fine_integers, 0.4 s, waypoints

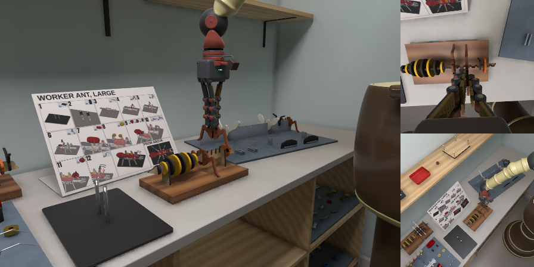R 360 490 179, 0 0 -100, 34 -94 0, 5. Base. Camera -431 849 338, 90 -36 -23, -37 -93 0
35952,48966,17932,30883,5489,-2,506,0,0,0

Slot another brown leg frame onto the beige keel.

35865,49700,15767,30926,5579,-113,0,-1,8,5
